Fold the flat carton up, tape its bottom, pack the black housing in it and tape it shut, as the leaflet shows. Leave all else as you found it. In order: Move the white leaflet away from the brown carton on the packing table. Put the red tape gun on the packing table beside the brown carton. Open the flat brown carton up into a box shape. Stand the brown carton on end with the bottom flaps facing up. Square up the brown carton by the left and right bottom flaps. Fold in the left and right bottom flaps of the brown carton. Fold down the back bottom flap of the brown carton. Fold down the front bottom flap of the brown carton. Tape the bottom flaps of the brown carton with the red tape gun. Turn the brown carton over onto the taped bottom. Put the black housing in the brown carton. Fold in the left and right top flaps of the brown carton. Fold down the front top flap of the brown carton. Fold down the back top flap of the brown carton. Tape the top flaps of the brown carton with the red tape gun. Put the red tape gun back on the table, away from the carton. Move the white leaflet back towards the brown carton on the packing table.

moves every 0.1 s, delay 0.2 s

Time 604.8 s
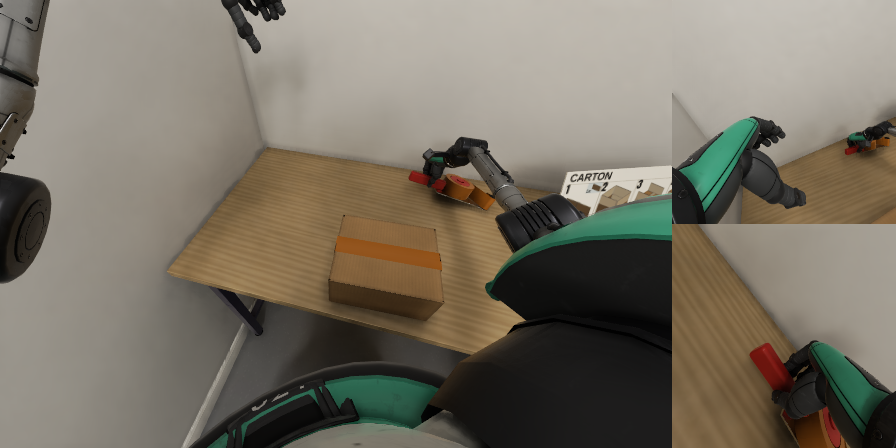C551 R590636410501600499489501599015t516530624i519562626m505559624r488557620l473555609e585570306 L476519370548587514474529408085t515503624i521403625m504403625r488403622l473404606e429534276

R502509498m499489495r500498500
hold
R500500500
Rt502542479m501489496r500497499l500501500
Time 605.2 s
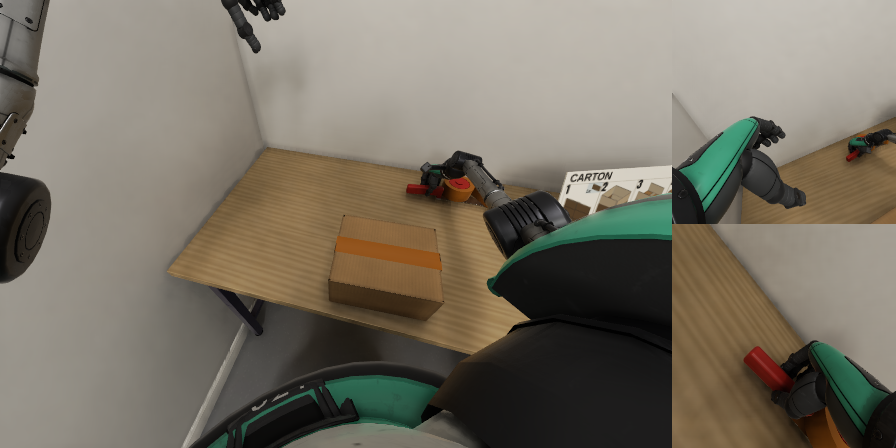C551 R591642410501600500489500599015t516529624i521561626m505559623r488557620l473554609e583571307 L476519370548587514474529408085t515503624i521403625m504403625r488403622l473404606e429534276

hold
Rt500532487i499477490m500492497r500498499
Rt500512497i500492498m499497499r500499500
Rt500499500i500501500m499500500r500501500
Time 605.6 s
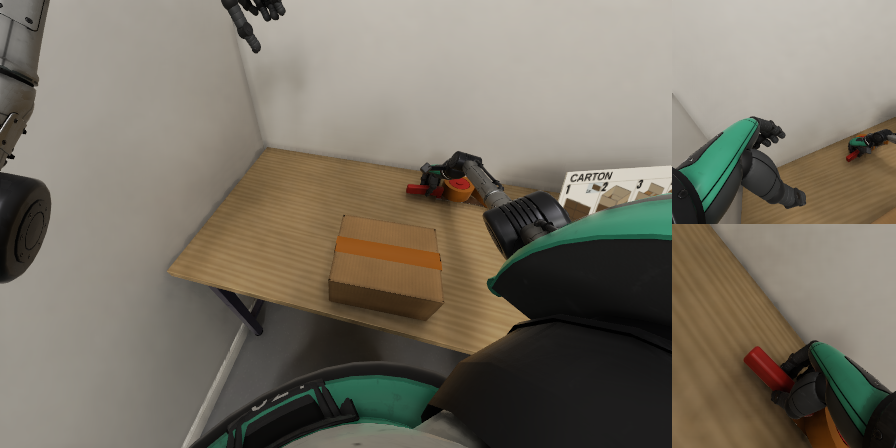C551 R591642410501600500489500599016t516529624i521561626m505559624r487556620l473555609e583571307 L476519370548587514474529408085t515503624i521403625m504403625r488403622l473404606e429534276

Ri500502500m500502500r500502500l500501500
Rt500500499i500502500m500502500r500503500l500502500
Rt500499500i500502500m500503500r500503500l500503500
Rt500496499i500506499m500506500r500508501l500507500
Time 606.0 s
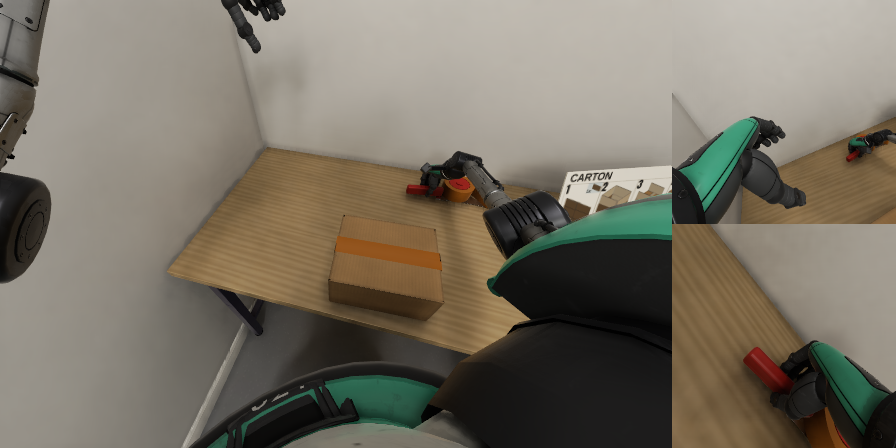C551 R591642410501600500488500599021t516526624i521564627m504561624r487558620l473556609e583570307 L476519370548587514474529408085t515503624i521403625m504403625r488403622l473404606e429534276

Rt499492500i500510499m500512501r500512501l499515500
Rt499489500i500514499m500517501r500515501l499519501
Rt499489500i500513500m500516501r500516500l500515500
Rt500493500m500509500r500512500l501511499
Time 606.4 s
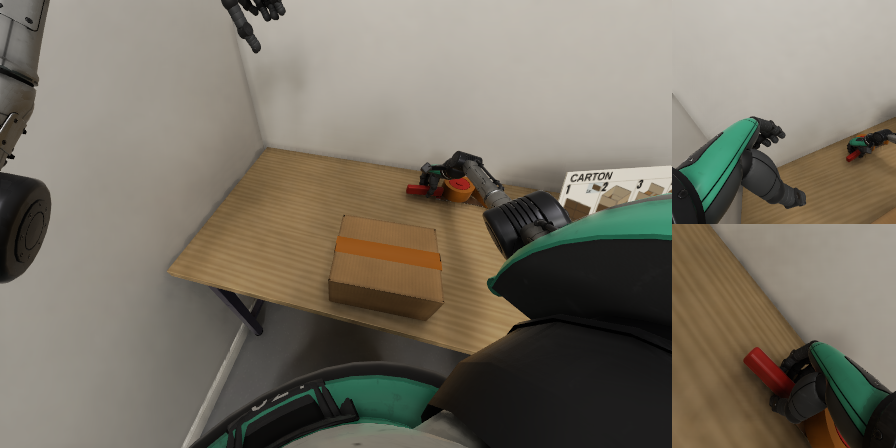C551 R591642410501600500488500599040t515519624i521574626m504573625r487571621l472571610e583570307 L476519370548587514474529408085t515503624i521403625m504403625r488403622l473404606e429534276

Rm500503500l501508499
Rl500505500
hold
hold
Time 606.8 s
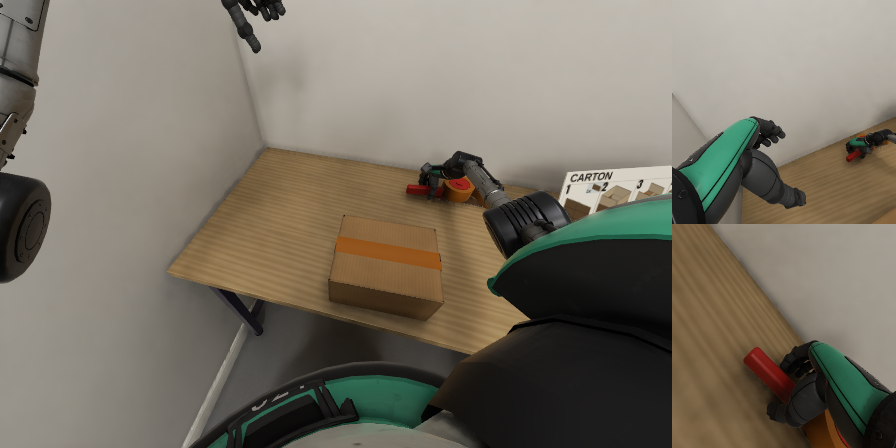C551 R591642410501600500488500599055t515511624i521582626m504582625r487582621l473584609e583570307 L476519370548587514474529408085t515503624i521403625m504403625r488403622l473404606e429534276

hold
R499497500e500497500 L500497499
R499489500e498491500 L500490499e506494501
R500480500e496482500 L500480499e511486501
R500474499e496477499 L501474499e512479501
R500473498e497476499 L500474499e510476500
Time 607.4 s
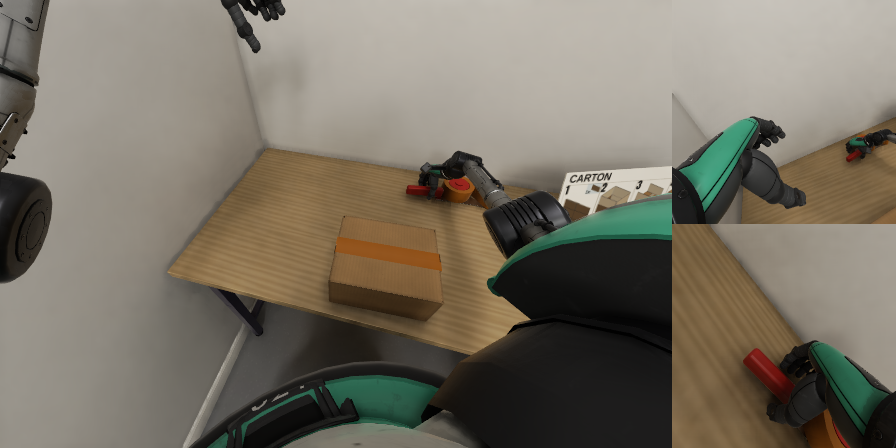C551 R590641411501600500488500599055t515511624i521582626m504582625r487582621l473584609e582570307 L476518371548586514474529408085t515503624i521403625m504403625r488403622l473404606e431534276

R500476498e496476500 L500477500e509478500
R500479499e495474502 L500479500e508480500
R499482500e493472505 L500482501e507482499
R500488500e491472507 L499489501e505488499
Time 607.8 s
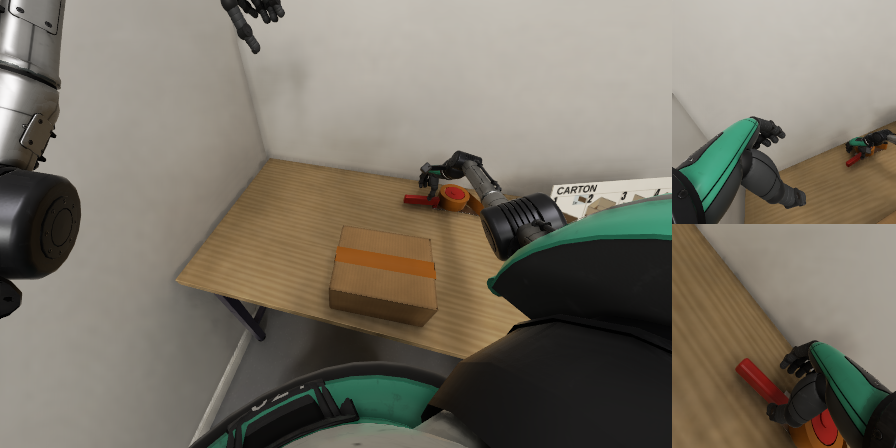C550 R590641412500600500488500599055t515511624i521582626m504582625r487582621l473584609e580569309 L475518372548586514474529408085t515503624i521403625m504403625r488403622l473404606e434534278

Re493484506 Le504496500
hold
hold
hold
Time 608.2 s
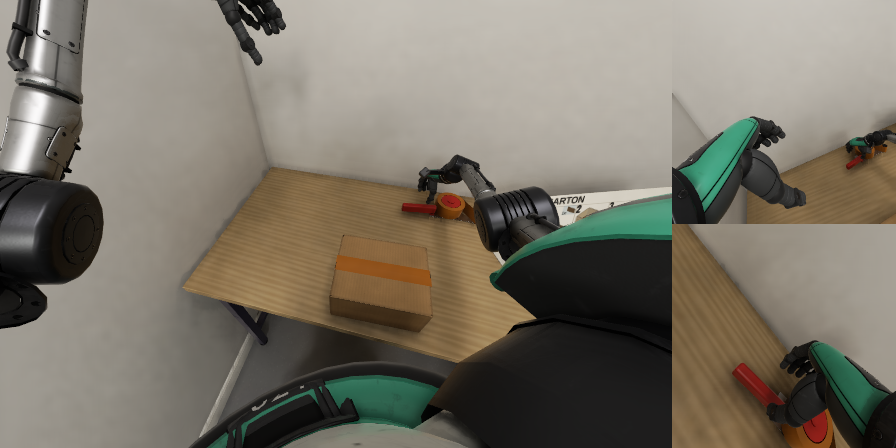C549 R589644413501600500488500599055t515511624i521582626m504582625r487582621l473584609e577569312 L475521373548586514474529408085t515503624i521403625m504403625r488403622l473404606e435538279

hold
R509487491497500499500
R517474482495500498500
R521466476493500497500
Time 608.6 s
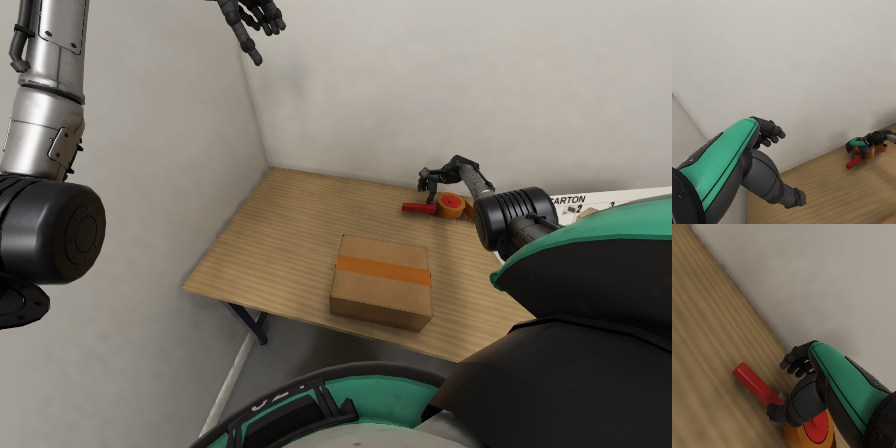C549 R590643412501600500488500599055t515511624i521582626m504582625r487582621l473584609e579570310 L475520373548587514474529408085t515503624i521403625m504403625r488403622l473404606e435537279

R522462472492500498500
R524459470491500498500
R525458470491500497500
R525459471490499497500
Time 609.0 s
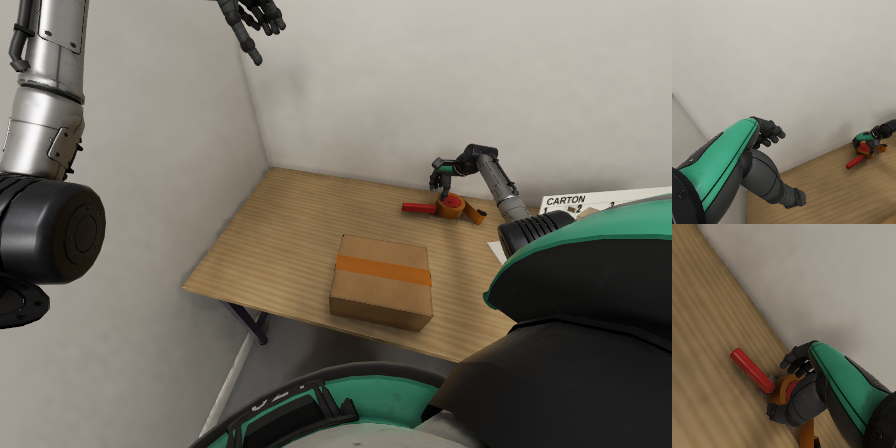C549 R600627401505599489489512599055t515511624i521582626m504582625r487582621l473584609e592574299 L475520373548587514474529408085t515503624i521403625m504403625r488403622l473404606e435537279

R525459471490499497500
R526460471490500498500
R528462470490500498500
R530465471490500497500
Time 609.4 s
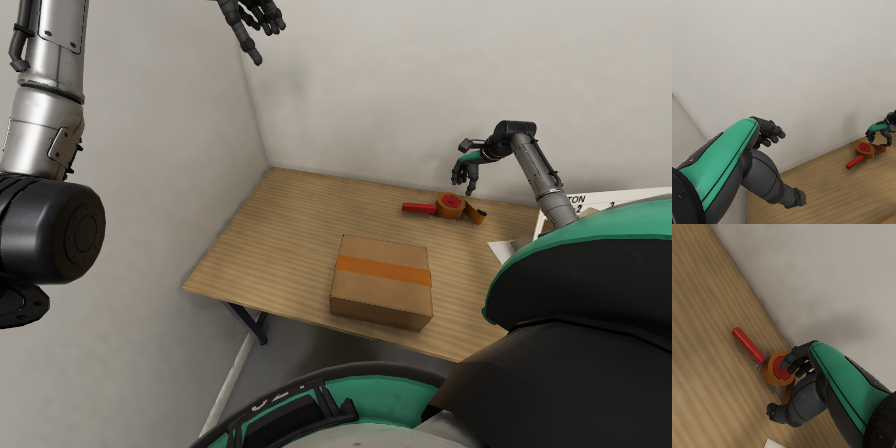C549 R611611388510597476489525596055t515511624i521582626m504582625r487582621l473584609e603569294 L475520373548586514474529408085t515503624i521403625m504403625r488403622l473404606e435537279

R534469473491500497500 L500499500
R539474475491500497500
R545482477490500497500
R549488480490500497500
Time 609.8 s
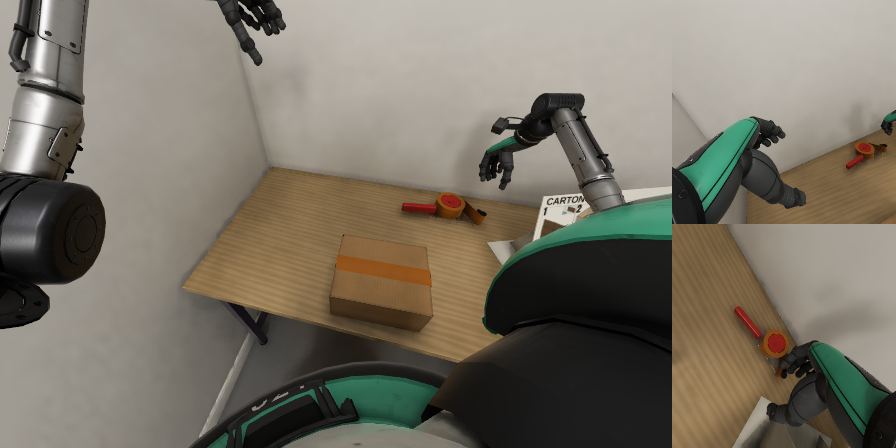C549 R623599378514593466490535593055t515511624i521582626m504582625r487582621l473584609e610561291 L475520373548586514474529408085t515503624i521403625m504403625r488403622l473404606e435537279

R552494484490499497500
R545497488492499497500
R526498493496500498500
hold
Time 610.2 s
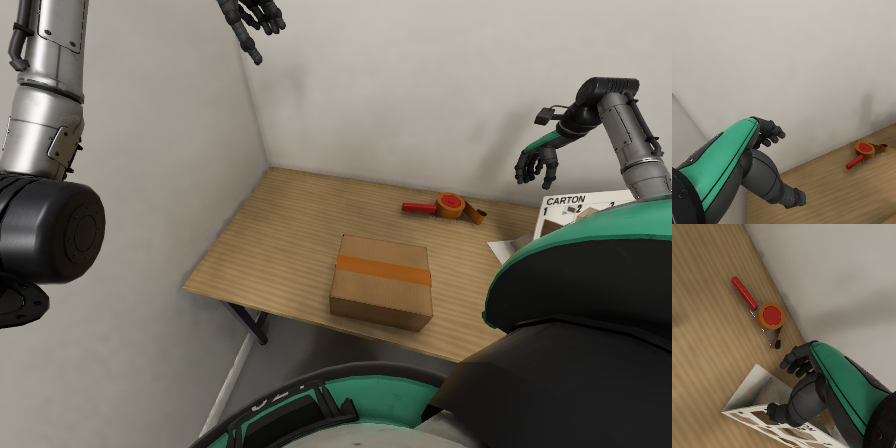C549 R643595370517587454491548587055t515511624i521582626m504582625r487582621l473584609e611552296 L475520373548587514474529408085t515503624i521403625m504403625r488403622l473404606e435537279

hold
hold
R503508496t500505500i500496499m500496500r500496500l500496500
R507517491t500506500i500491499m500495500r500495500l500495500
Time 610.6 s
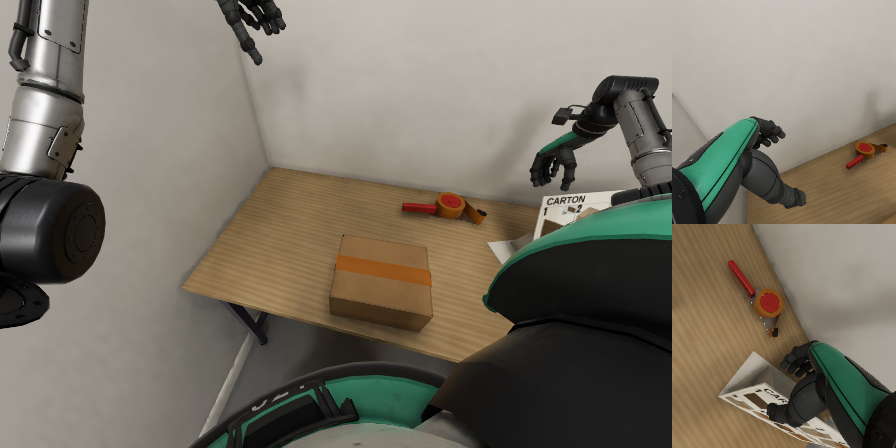C549 R648595369518586452492550586055t515511624i521582626m504582625r487582621l473584609e611551296 L475520373548587514474529408085t515503624i521403625m504403625r488403622l473404606e435537279

R508522488i500495500m500495500r500495500l500496500
R508521488t500504500i500496500m500495500r500495500l500496500
R508520487t500504500i500497500m500496500r500495500l500495500
R508518488i500497500m500497500
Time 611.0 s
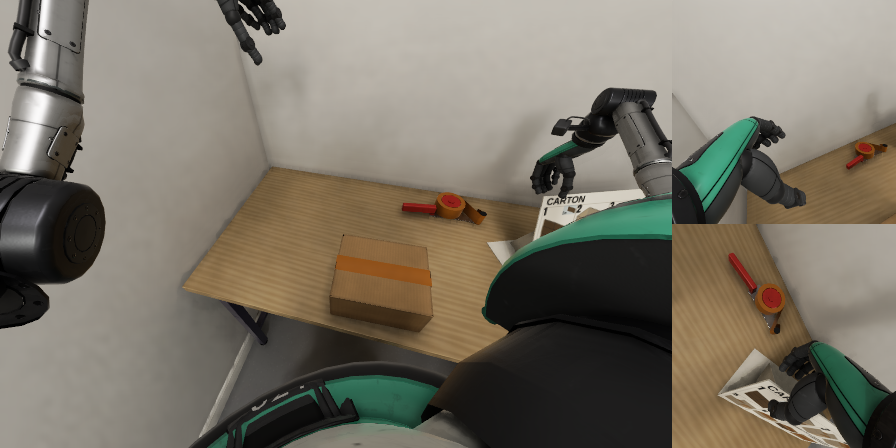C549 R650601365518586452492550586044t515517624i521575625m504576625r487577621l473579609e613554292 L475520373548587514474529408085t515503624i521403625m504403625r488403622l473404606e435537279

R504512492t500504500m500499500
R501504497t501513497i500493499m500497499
Rt500502500i500499500m500499500
Rt499497501i500502501
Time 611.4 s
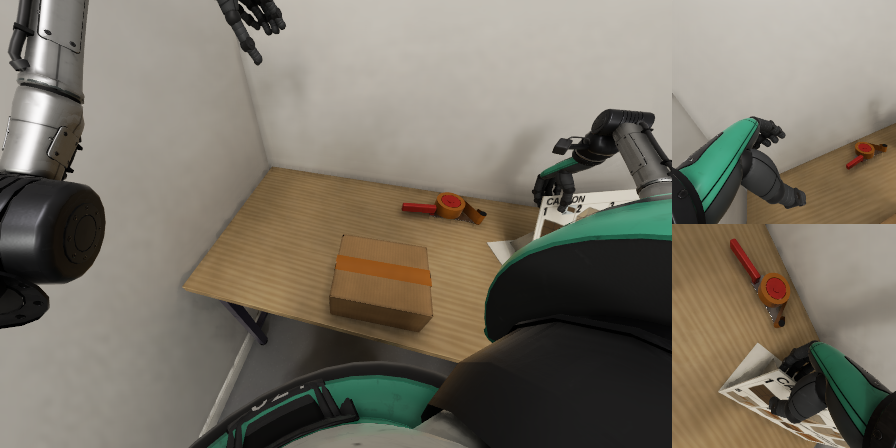C549 R653608361518586452492550586035t515522624i521572625m504573625r487573621l473575609e614556289 L475520373548586514474529408085t515503624i521403625m504403625r488403622l473404606e435537279

Rt499497502i500500501m500499501r500497500l500498500
Rt500503500i500495500m500496500r500495500l500495500
Rt500506500i500494500m500495500r500495500
Rt500506500i500494500m500495500r500495500l500495500
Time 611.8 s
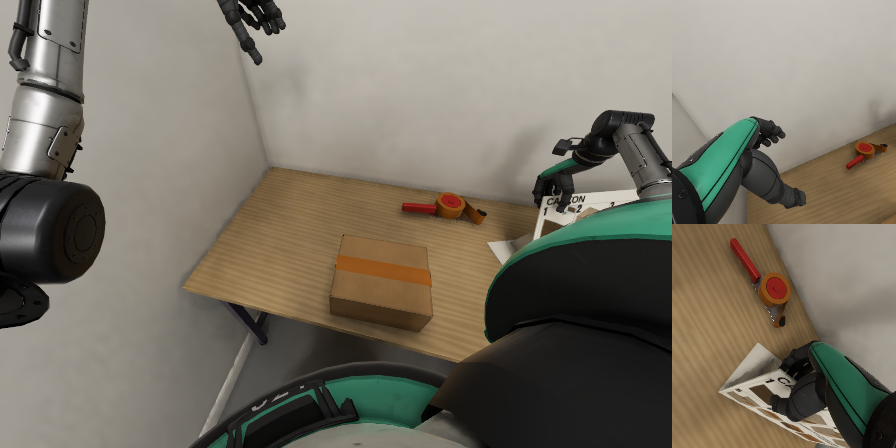C549 R653608361518586452492550586032t515523625i521570626m504571625r487571621l473574609e614556289 L475520373548587514474529408085t515503624i521403625m504403625r488403622l473404606e435537279

Rt500504500i500494500m500496500r500495500l500495500
Rt500504500i500494500m500495500r500495500l500495500
Rt500504500i500494500m500495500r500495500l500495500
Rt500505500i500494500m500495500r500495500l500495500
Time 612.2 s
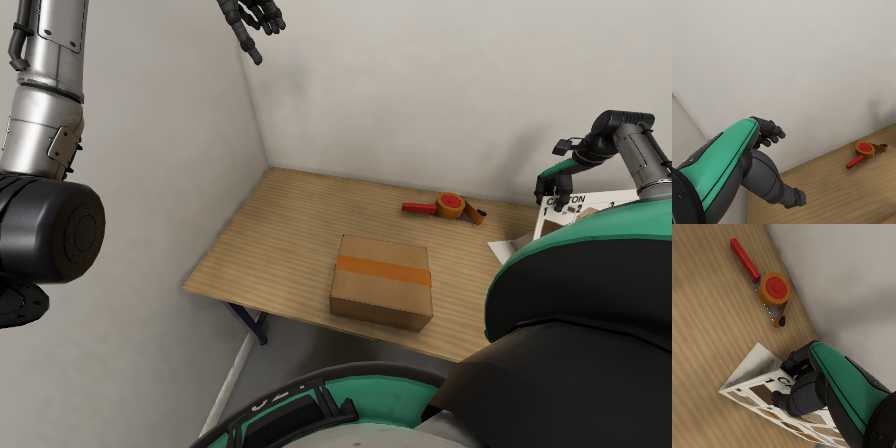C549 R653608361518586452492550586018t515530625i521562626m504565625r487565622l473567609e614556289 L475520373548587514474529408085t515503624i521403625m504403625r488403622l473404606e435537279

Rt500505500i500494500m500495500r500495500l500495500
Rt500505500i500493500m500495500r500495500l500495500
Rt500505500i500498499m500495500r500495500l500495500
Rt500505500m500495500r500495500l500495500
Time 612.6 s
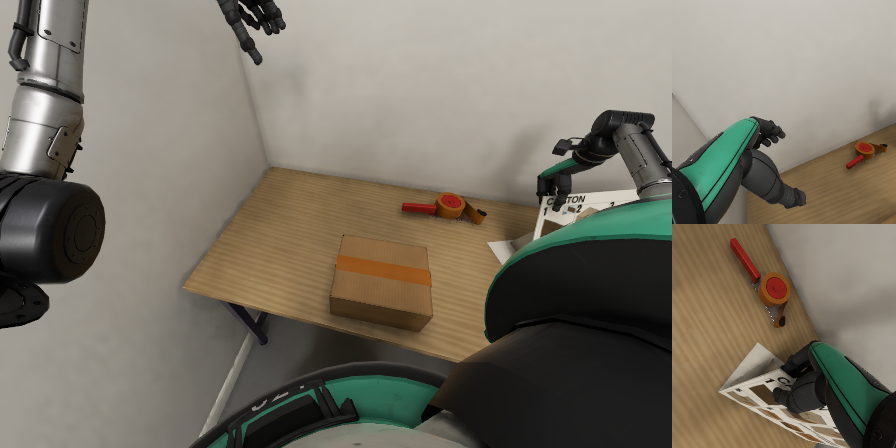C549 R653608361518586452492550586006t515536625i521555626m504558625r487558622l473561609e614556289 L475520373548587514474529408085t515503624i521403625m504403625r488403622l473404606e435537279

Rt500501500m500495500r500495500l500495500
Rt500510497i499493498m500498499r500498499l500493500
Rt503527487i499484494m501495496r501496498
Rt506541476i498477490m501491494r501494497l501497499
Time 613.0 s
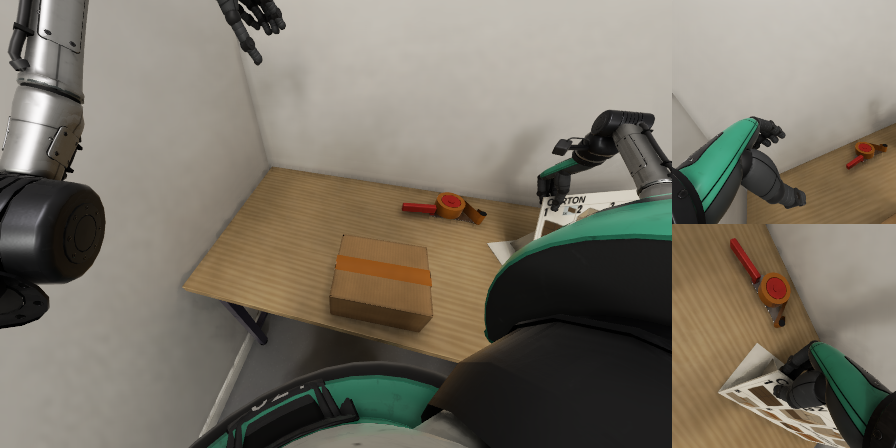C549 R653608361518586452492550586001t515538625i521554625m504553626r487554622l472554610e614556289 L475520373548587514474529408085t515503624i521403625m504403625r488403622l473404606e435537279

Rt506544472i497477488m501490494l502496498
R499500499t506543473i496477488
R492500498i497476487
R483500495m500491495
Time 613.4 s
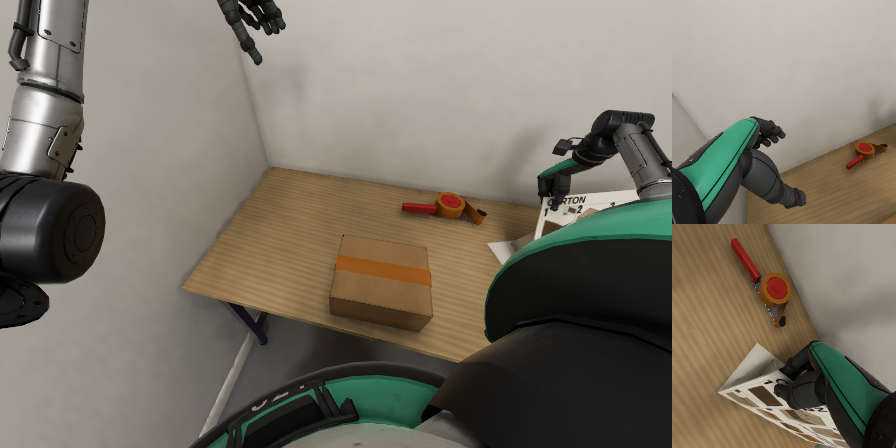C549 R653608361518586452492550586000t515540624i521551625m505553624r487553621l472552610e614556289 L475520373548587514474529408085t515503624i521403625m504403625r488403622l473404606e435537279

R474500493500500499500l502497499
R468500490
R465500489
R465500488500500500500
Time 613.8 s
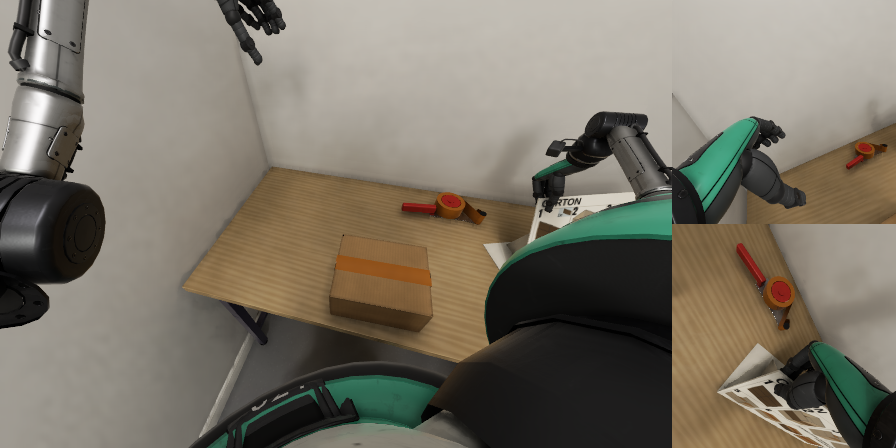C549 R645608359519586452492550586000t515540624i521551625m504552624r487553621l472552610e615562282 L475520373548587514474529408085t515503624i521403625m504403625r488403622l473404606e435537279

R465501488
R465502488
R464503488
R464504488500500500500
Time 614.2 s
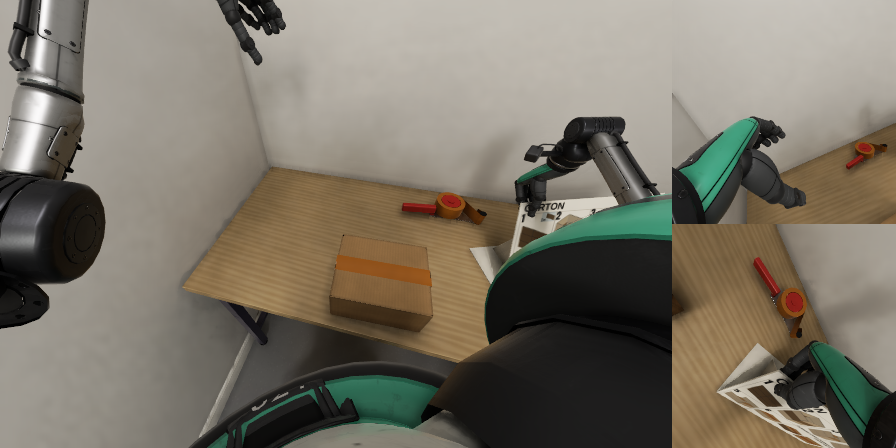C549 R631608354519586453491550586000t515540624i521551625m504552624r487553621l472552610e615569275 L475520373548587514474529408085t515503624i521403625m504403625r488403622l473404606e435537279

R465505487
R465506487t507542474i497475486m501493497e498509490
R466505486
R466504485499500501500
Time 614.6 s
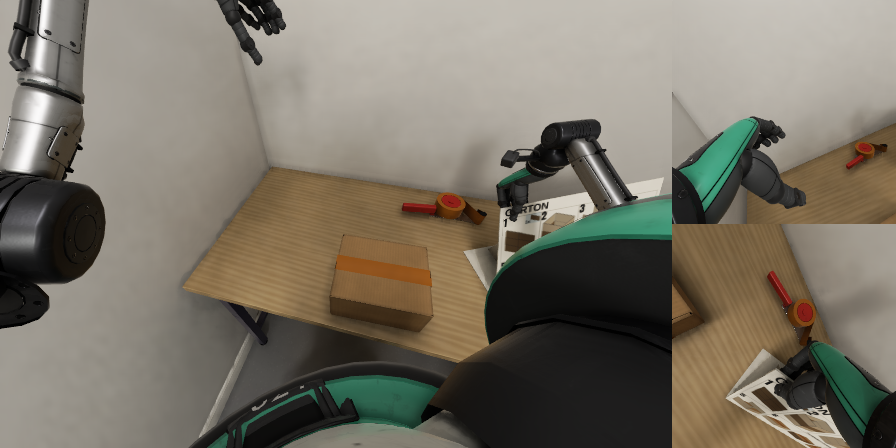C549 R616607350520586454491549587000t515540624i521552626m504552623r487551621l473551609e614573271 L475520373548586514474529408085t515503624i521403625m504403625r488403622l473404606e436537279

R466502485
R465501487i497474486l499499499
R465501489499500501500e502498497
R466502490e505493499
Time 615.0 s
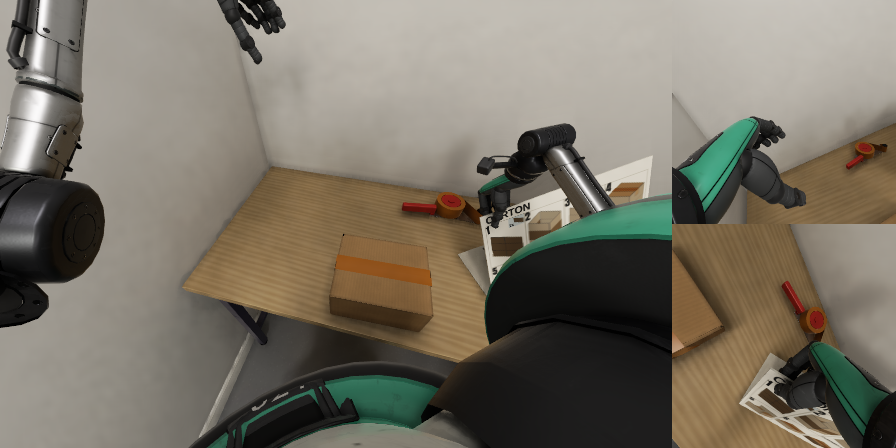C549 R602608344521586453491549587000t515540624i521552626m505552624r487551621l474551609e612576267 L475520373548587514474529408085t515503624i521403625m504403625r488403622l473404606e435537279

R471502492e503496500
R477502495e502497502
R487502498t507541474i497472485e502496502
R495501499
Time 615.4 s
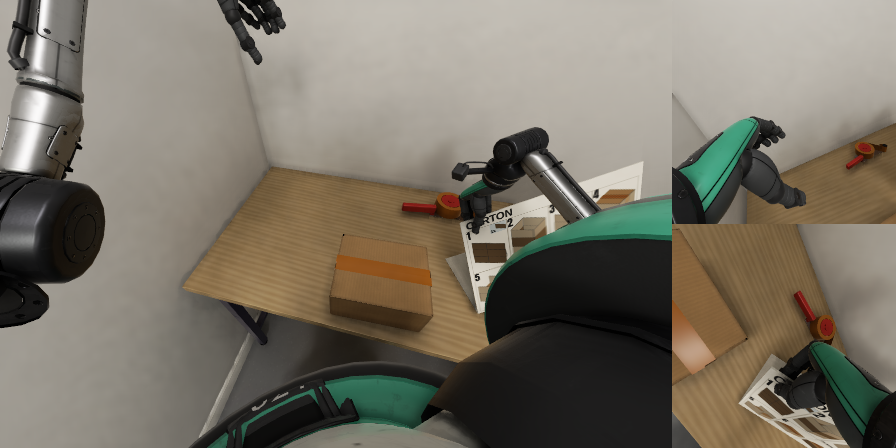C549 R589608340521586453491550586000t516541624i521553626m505552624r488551621l473550608e614574267 L475520373548587514474529408085t515503624i521403625m504403625r488403622l473404606e435537279

hold
hold
R506499501
R512498502
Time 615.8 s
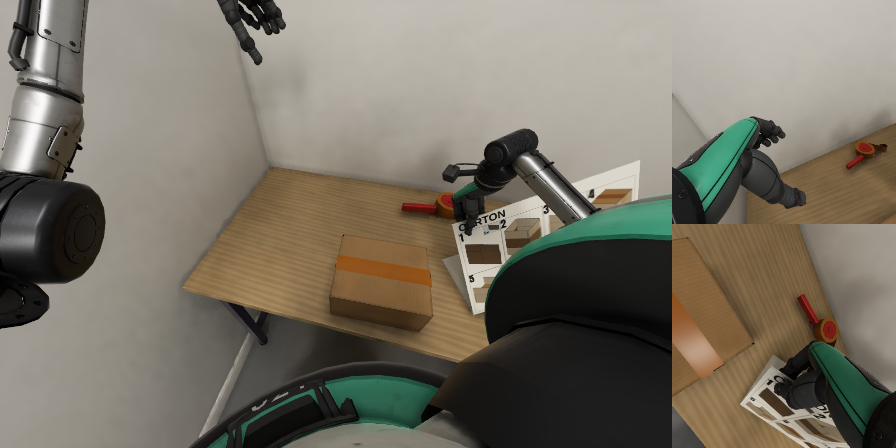C549 R587609340521586453490550586000t516541624i521553626m505552624r488550620l473550608e614573268 L475520373548587514474529408085t515503624i521403625m504403625r488403622l473404606e435537279

R518498503
R520498503
R521499504
R521500504
